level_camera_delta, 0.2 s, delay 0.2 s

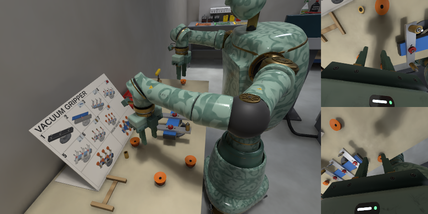R 87 374 856, -1 100 0, 63 1 78, 38. L -72 438 458, 1 100 1, 74 -1 68, 38. Base. Camera 566, -4 55 83, 100 7 0

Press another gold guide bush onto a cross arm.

R493499599501500500500 L428524514500467501500
